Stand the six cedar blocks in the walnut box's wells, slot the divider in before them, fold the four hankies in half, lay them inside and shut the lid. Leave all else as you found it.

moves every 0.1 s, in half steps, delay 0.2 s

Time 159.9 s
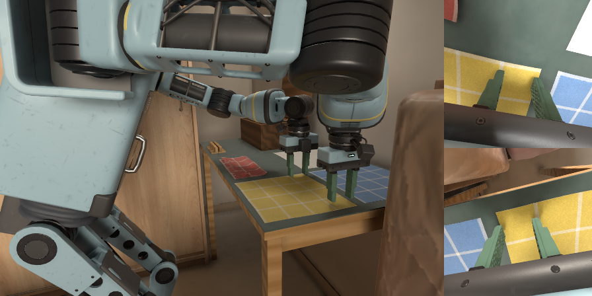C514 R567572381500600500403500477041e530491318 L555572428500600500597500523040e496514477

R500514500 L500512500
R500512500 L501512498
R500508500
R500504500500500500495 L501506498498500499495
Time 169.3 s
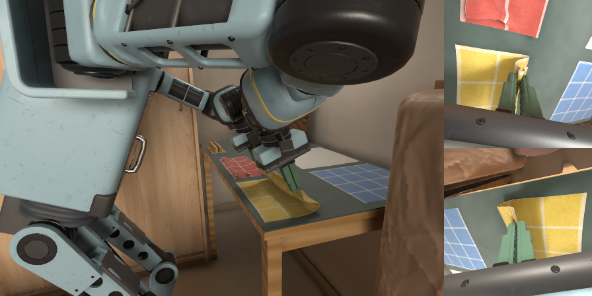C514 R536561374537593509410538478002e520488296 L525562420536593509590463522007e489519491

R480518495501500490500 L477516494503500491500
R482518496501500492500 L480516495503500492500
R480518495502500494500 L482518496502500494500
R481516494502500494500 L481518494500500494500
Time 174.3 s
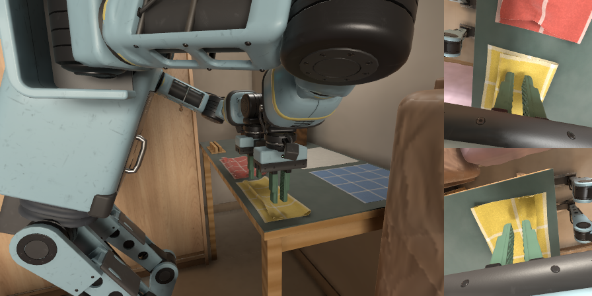C514 R527568375498600499403498476014e524488302 L518570416496600500597504523013e489521487

R500516500 L500514500
R500514500 L500512500
R501512498 L501510498
R500510500 L500510500
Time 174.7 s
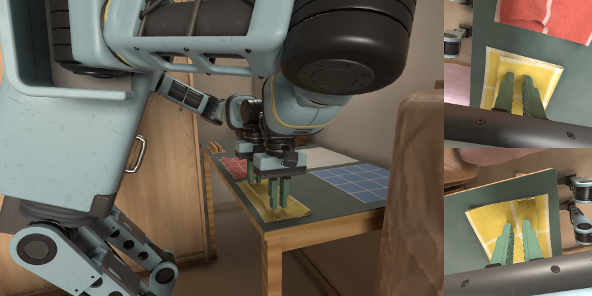C514 R526572375497600499403497477014e524490303 L518573416496600500597504523013e489523487

R500506500 L498506499
hold
hold
hold
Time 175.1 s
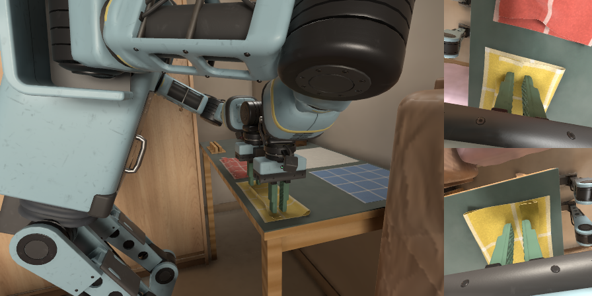C514 R526574375497600499403497477014e524491303 L518574416497600500597503523013e488523487

R498500499500500500504 L498506499500500500505
R496500499500500500509 L496506499500500500509
R496500499 L494506498
R496500499500500500504 L496508499500500500505
R494500498 L494506498
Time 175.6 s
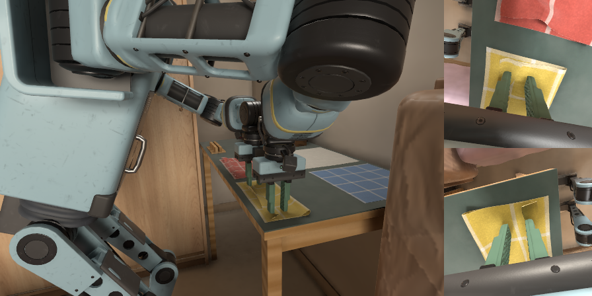C514 R526574375497600499403497476023e524491303 L518574416497600500597503523022e488524487

R494500498500500500505 L496506501500500500505
R496500499 L494506500
R496502499501500498504 L496508501500500500504
R496502499 L494506500
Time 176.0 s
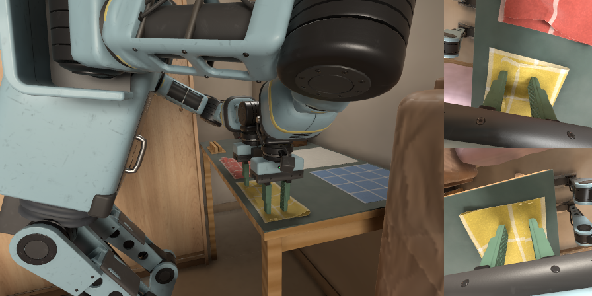C514 R525574374497600499403497476032e523491303 L517574416498600500597502523032e488524487

R496500499 L494506500
hold
R498500499
hold
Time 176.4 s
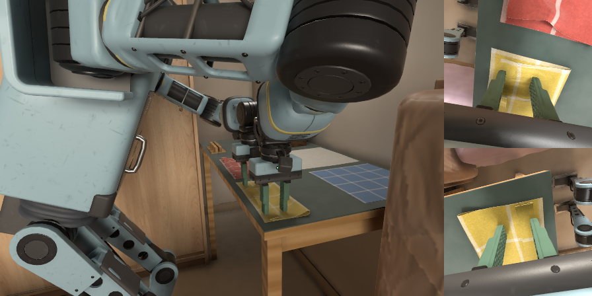C514 R524574374498600499403498476036e523492302 L516574415498600500597502523036e488524487

hold
R500490500 L496496501500500500500
R501480498501500498500 L496486501
R500474500501500496500 L500476500501500498500
R502474501501500496505 L503472499501500498505
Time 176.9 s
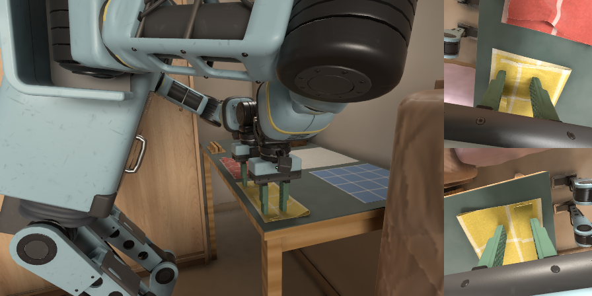C514 R524573374498600499403498476036e523491302 L516574415498600500597502523036e488524487

R509466492 L504464495501500498500
R517456482e491468478 L506456494
R522450478500500500497 L509450492500500500497e518470496
R520454479 L508454494e522462499
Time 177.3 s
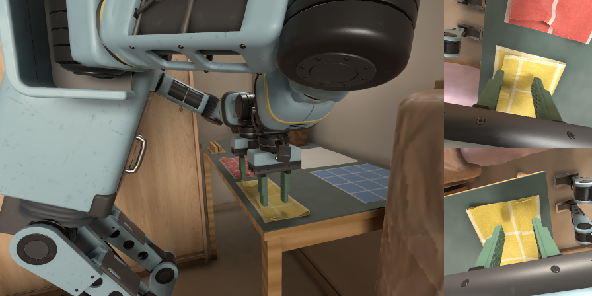C514 R524567373500600500403500476041e522488300 L516568415500600500597500523041e489522487

R513472487 L505472498e515472501
hold
L500500500
L500500500
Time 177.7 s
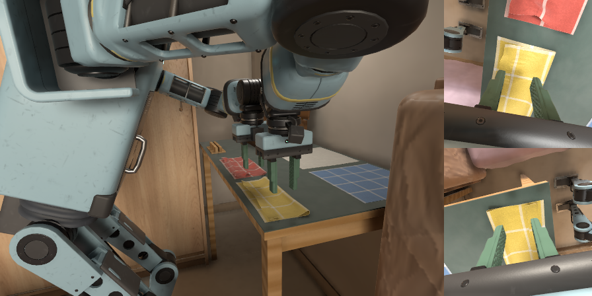C514 R528558369500600500403501476038e520482295 L517559414500600500597500523038e493515486

hold
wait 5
B504500500
B515501500
L502500501 B528502500
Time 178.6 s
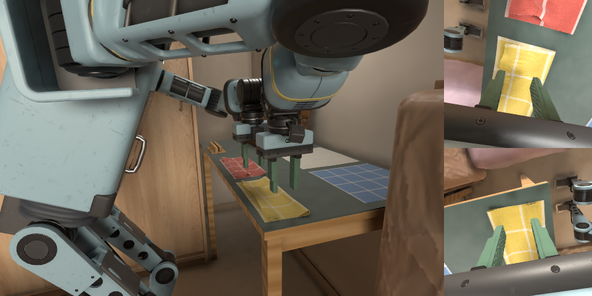C514 R528558369500600500403500476038e520482295 L517559414500600500597500523038e493515486

B532502500
B524501500
hold
hold
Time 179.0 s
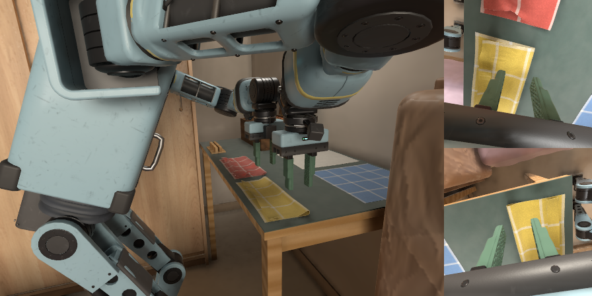C514 R540558373500600500403500476038e529482298 L529559417499600500597500523038e502515489

B499500500
B501501500
B504501500
B505500500
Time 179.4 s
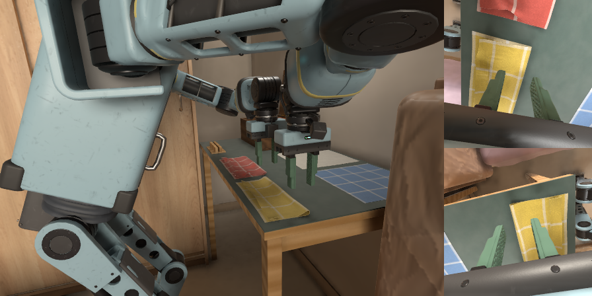C514 R539558373501600500403501476038e531482299 L528558417500600500597500523038e505515490

B506500500
B506500500
B507500500
B508501500
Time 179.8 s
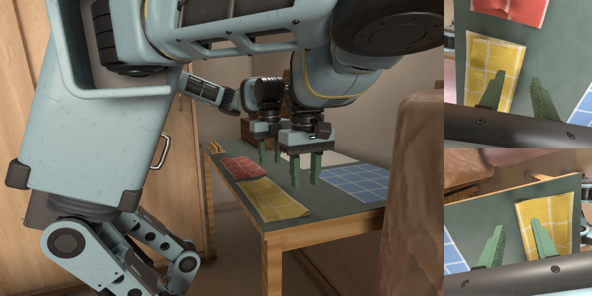C514 R542558373501600500403501476038e533482299 L531558418500600500597500523038e506515490

B509501500
B509501500
B509500500
B510500500
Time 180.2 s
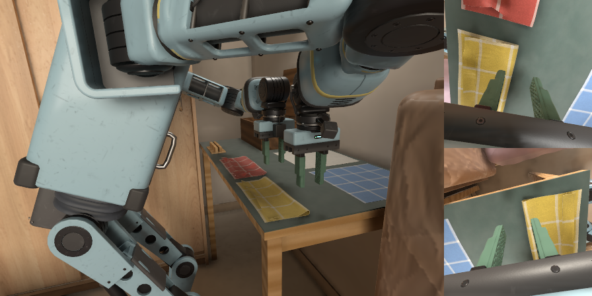C514 R545558375500600500403500476038e536482300 L534558419500600500597500523038e510515491

B510500500
B510501500
B511501500
B511501500
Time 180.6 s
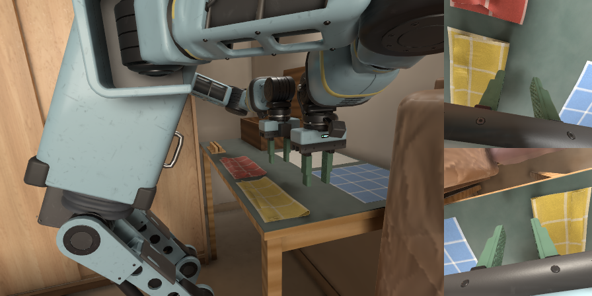C514 R549558375500600500403500476038e540482301 L538559420500600500597500523038e514515492

B511501500
B511501500
B511500500
B510500500
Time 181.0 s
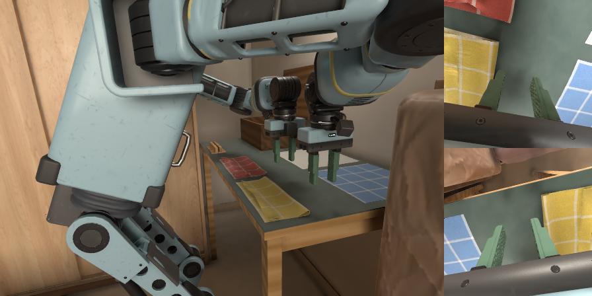C514 R554558377500600500403500476038e545482303 L543559422500600500597500523038e518515494

B510501500
B510501500
B510501500
B509500500
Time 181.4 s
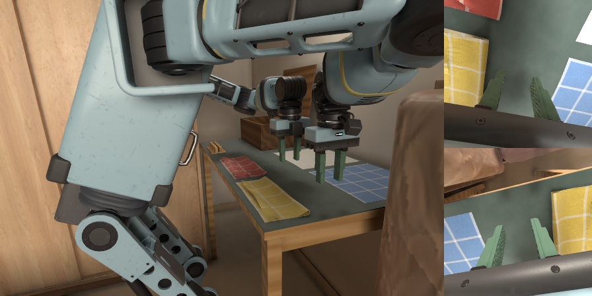C514 R558558378500600500403500476038e549482304 L547558423500600500597500523038e522515495

B508500500
B507500500
B507501500
L500500500 B506501500
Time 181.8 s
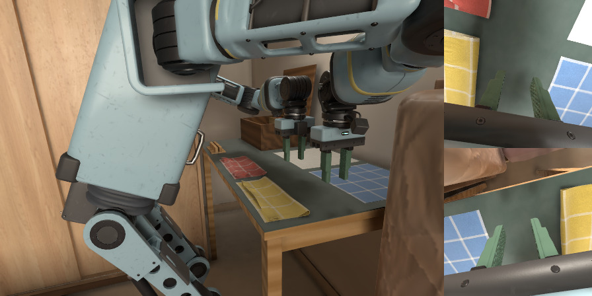C514 R562558379500600500403500476038e553482305 L551559424500600500597500523038e526515496

B506500500
B505500500
B504500500
hold
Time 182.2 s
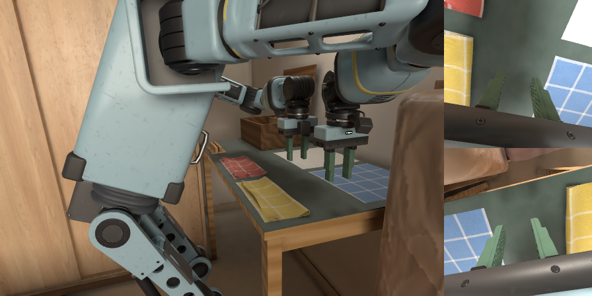C514 R564558380500600500403500476038e555482306 L553558425500600500597500523038e529515497

B501500500
hold
hold
hold
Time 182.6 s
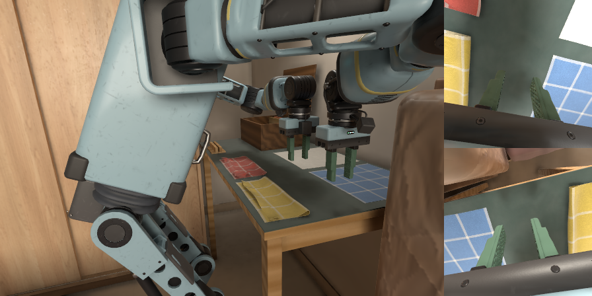C514 R565558380500600500403500476038e557482306 L554558425500600500597500523038e530515497

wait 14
R539520511500500500497 L539518511500500500497
R576538524500500500507 L576534524
R593548530 L595542530
R504502501 L475488492
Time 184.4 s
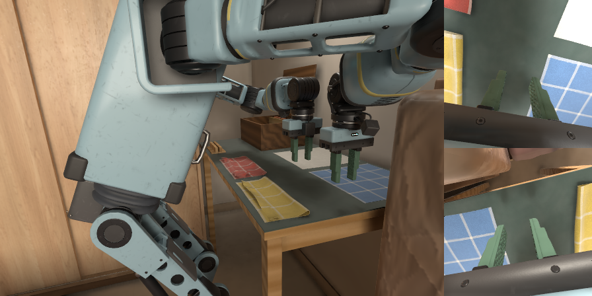C514 R568559381501600500403501476035e557483308 L559561426500600500597500523035e530515497

R506502502500500500500
hold
hold
hold
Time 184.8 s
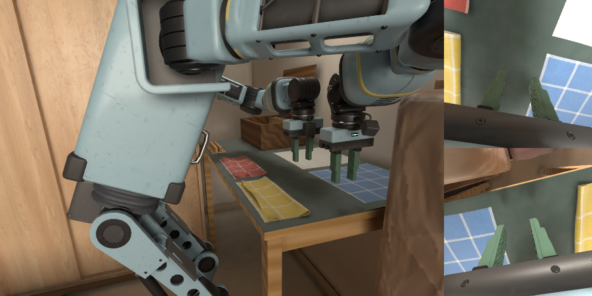C514 R568560381501600500403501476035e558483308 L558560426500600500597500523035e530516497

R500498500
R494494500
R490492499
R489492496
hold
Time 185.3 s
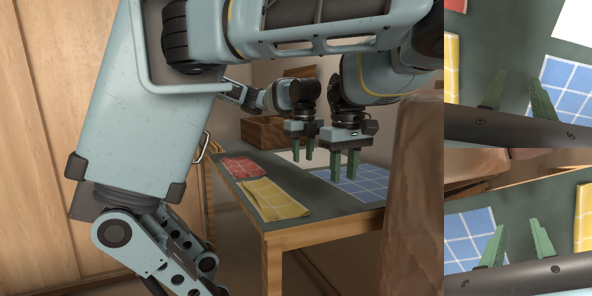C514 R568559381500600500403500476035e558483308 L558560426500600500597500523035e530516497

hold
hold
hold
E494499
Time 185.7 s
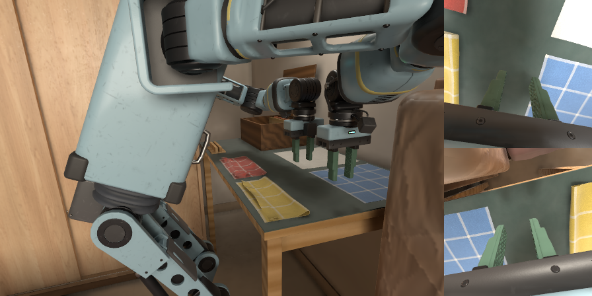C514 R566558381500600500403501476035e557483307 L558560426500600500597500523035e530516497

E475494
E444486
E410477
E381470
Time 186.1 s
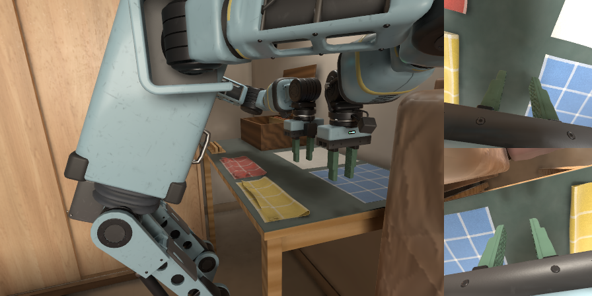C514 R566558381500600500403500476035e557483307 L558560426500600500597500523035e530516497

E363466
E359465
E368468
E390473
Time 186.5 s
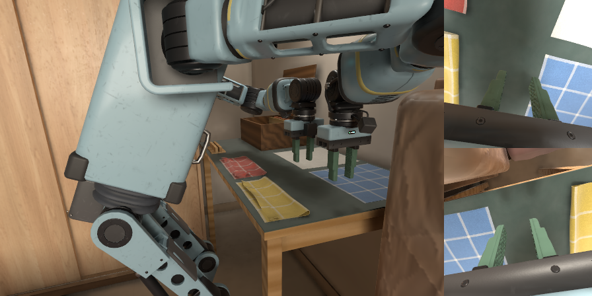C514 R566558381500600500403500476035e557483307 L558560426500600500597500523035e530516497

E423481
hold
hold
hold
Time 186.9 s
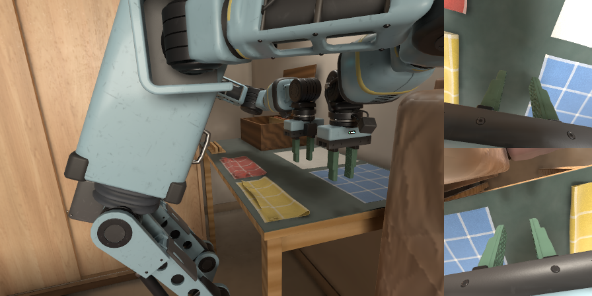C514 R566558381500600500403500476035e557483307 L558560426500600500597500523035e530516497

hold
hold
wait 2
Le504490502
Le512466508
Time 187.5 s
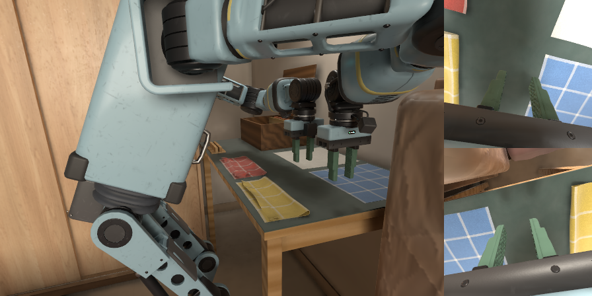C514 R566558381500600500403500476035e557483307 L558560426500600500597500523035e530516497

Le520446511
L500500500e522436510
Le519436507
Le517434504
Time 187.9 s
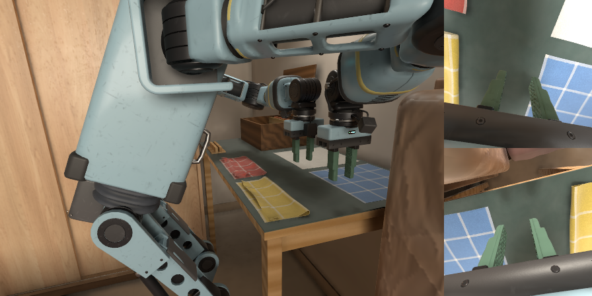C514 R566558381500600500403500476035e557483307 L558560426500600500597500523035e532509499

Le514436498
Le513436494
Le509456495
hold
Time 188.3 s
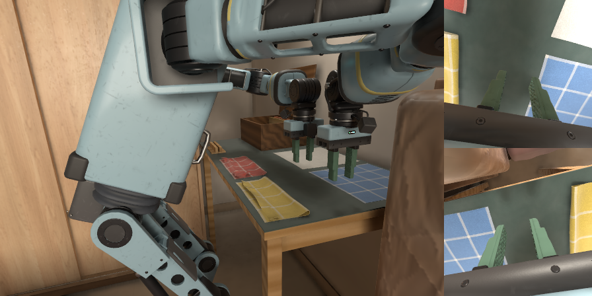C514 R566558381500600500403500476035e557483307 L558561426500600500597500523035e536495499

hold
hold
hold
hold
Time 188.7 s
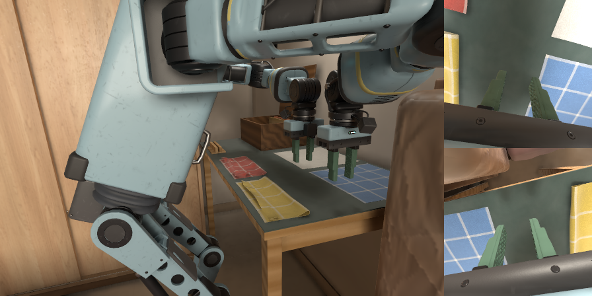C514 R566558381500600500403500476035e557483307 L558560426500600500597500523035e537490499

B500502497
B500508491
B499514483
B499520475
B498525469
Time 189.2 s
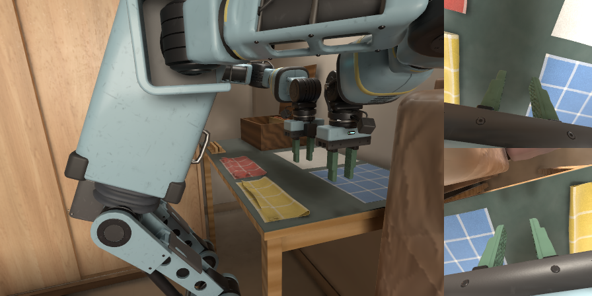C514 R565558381500600500403500478035e555483307 L558560426500600500598500522035e538490499

B498530464
B499533460
B499535457
B499535456
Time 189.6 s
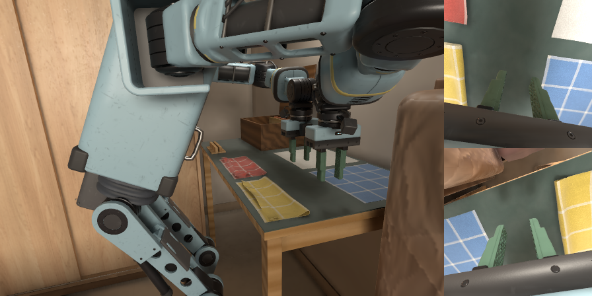C514 R558558381500600500401500487035e543483309 L556560427500600500599500512035e542490501

B499535457
B499533459
B498531462
B499527467
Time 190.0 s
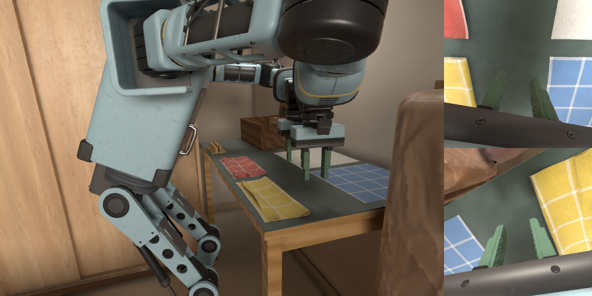C514 R550558384501600500400501500035e526483313 L554560429500600500600500499035e550490504

B499522473
B499516480
B499510487
hold
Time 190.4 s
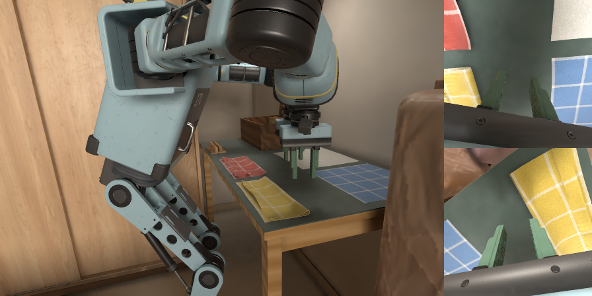C514 R545558386501600500400501510035e512483318 L552560431500600500599500490035e556490506

hold
hold
E507501
E528506
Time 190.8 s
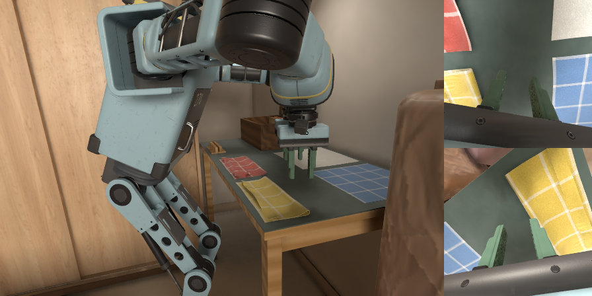C514 R544558386500600500401500511035e509483320 L552560431500600500599500488035e557490506

E559513
E592520
E620526
E639530
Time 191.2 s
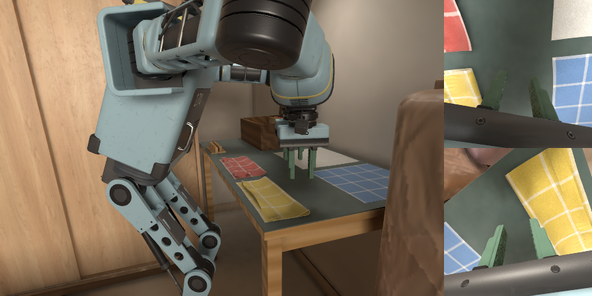C514 R544558386500600500401500511035e509483320 L552560431500600500599500488035e557490506

E647532
E642531
E624527
E596521
